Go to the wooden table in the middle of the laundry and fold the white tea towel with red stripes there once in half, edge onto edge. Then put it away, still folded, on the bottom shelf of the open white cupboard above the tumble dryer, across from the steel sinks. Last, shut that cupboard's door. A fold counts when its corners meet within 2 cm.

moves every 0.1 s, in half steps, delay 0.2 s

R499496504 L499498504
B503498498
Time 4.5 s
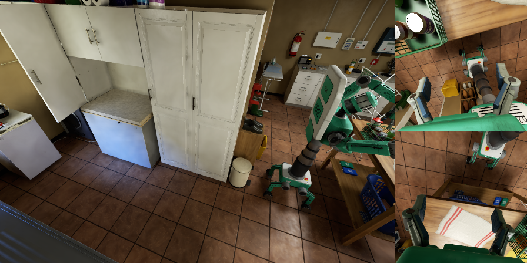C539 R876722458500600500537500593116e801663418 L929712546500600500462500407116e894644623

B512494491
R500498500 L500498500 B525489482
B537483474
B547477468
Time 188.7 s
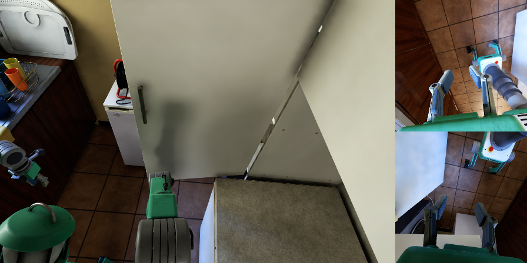C549 R482720337500600497400500508059e492608276 L352711356501600500600499492036e321612291

hold
hold
hold
R514486508508500498493e572508495
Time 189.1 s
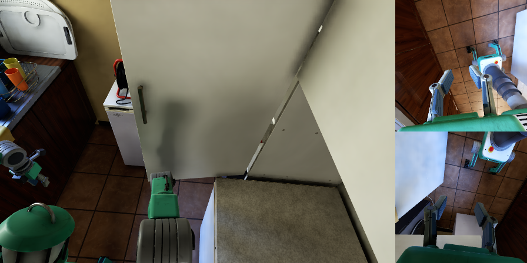C549 R483720337500600497400500508059e494608276 L354711356500600500600500492036e322612291

R531472522518502497482e642522485
R551460536529504498500e690546475
R560452544536504498471e687568471
R564448548540504495500e666580471
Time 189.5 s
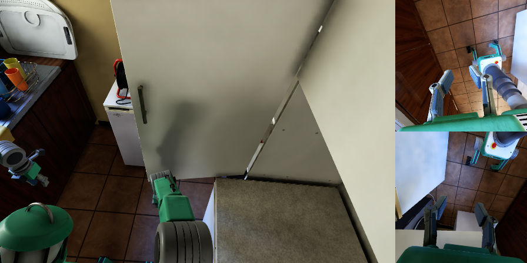C549 R486718339501600502400501508059e507610275 L353711356500600500600500492036e322612291

R563446550541506493489e635582474
R562446549541506493500e608580476
R560446548539504492489e588576479
R561446546539504492500e573572482
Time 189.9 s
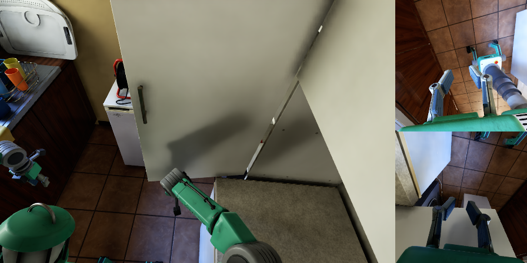C549 R498708349503596528401500511020e542626269 L354711356500600500600500492036e322612291

R558448547538504494492e561570486
R549452556533504494500e545560503
R538460566529504494500e530548524
R520476578521506496500e508526551
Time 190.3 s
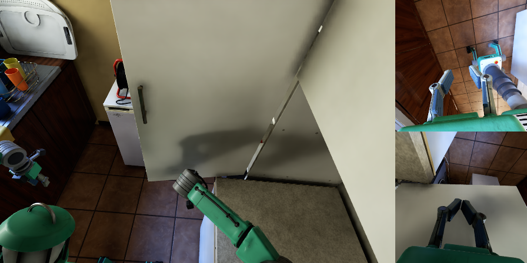C549 R511697359507584553401500514000e559641264 L354711356500600500600500492036e322612291

R502490584514508496500e490508570
R493496588512512495500e471488575
R494496591516518496500e460476574
R501498595517520494500e454474573
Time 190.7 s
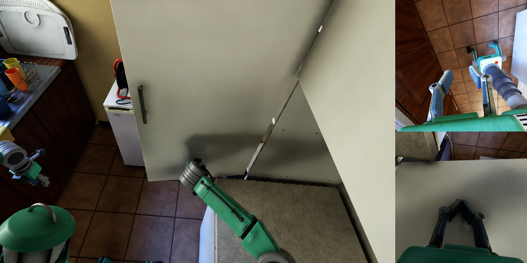C549 R516692375512575564402500519000e562648273 L354711356500600500600500492036e322612291

R508500587517520494500
R517498583517520494500
R522498582517520494500
R528498580516518493500
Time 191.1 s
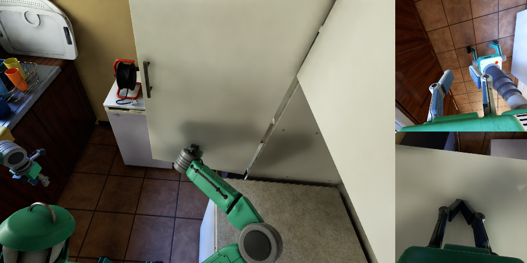C549 R517693394524567570405500532000e553643287 L354711356500600500600500492036e322612291

R534498577517520491500
R542498575517520491500
R546498572517520491500
R553498569515520490500
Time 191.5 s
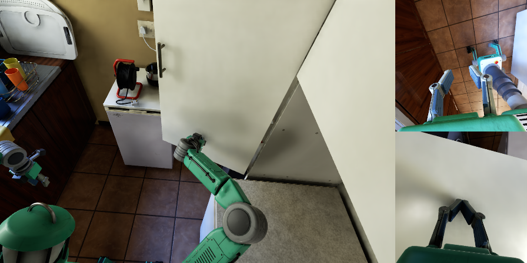C549 R523693411537558573411500545000e544642299 L354711356500600500600500492036e322612291

R557498565515520490500
R563498559515520490500
R566498554513520489500
R572498548514520487500
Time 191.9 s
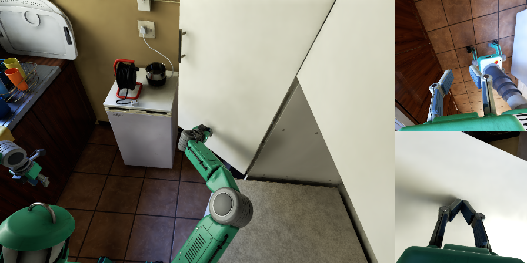C549 R534693426551547572418500558000e536646310 L354711356500600500600500492036e322612291

R574498544514520487500
R579498538512520486500
R581498532512520486500e479554545
R580498525511518488500e485558542
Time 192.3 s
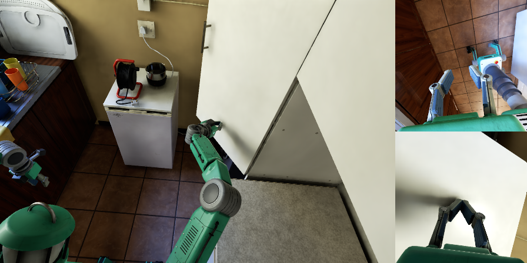C549 R548693438564536568428500569000e531652320 L354711356500600500600500492036e322612291

R575500518510518487500
R560496511509514489500
R544496507507512492500
R540496502504510493500
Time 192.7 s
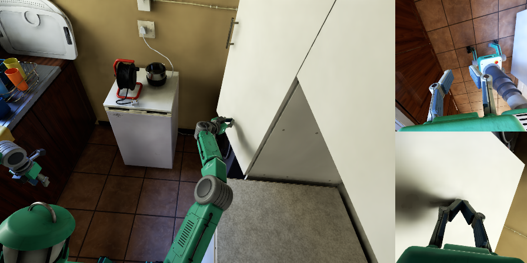C549 R565694444576525560438500578000e527663328 L354711356500600500600500492036e322612290

R537496500504508493500
R528496500504506493500
R520496498503506495500
R514496496502504497500
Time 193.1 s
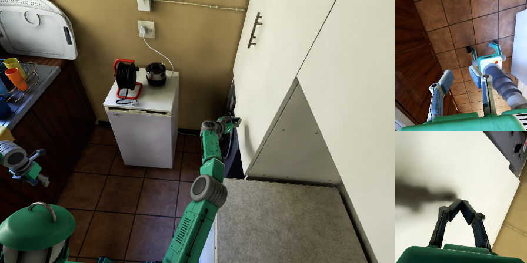C549 R574694446581519555444500583000e525669332 L354711356500600500600500492036e322612290

R511496497
R506496497501502498500
R500496496
hold
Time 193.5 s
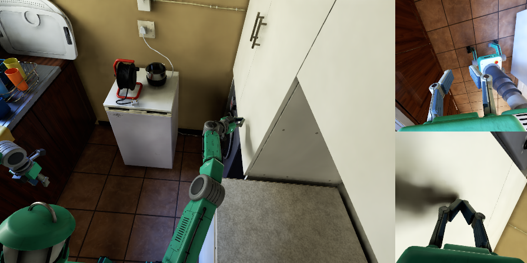C549 R578694446583516553446500584000e524673333 L354711356500600500600500492036e322612290

hold
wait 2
R498494496
R497494494
hold
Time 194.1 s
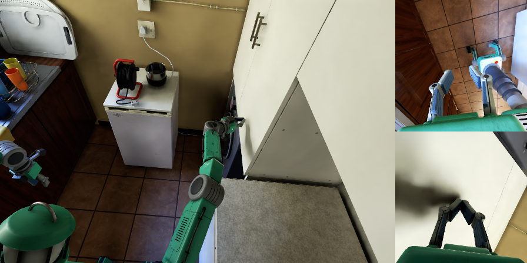C549 R579694446584516553447500585000e523673333 L354711356500600500600500492036e322612290

hold
hold
R478496483500500500510
R456494468502500501527
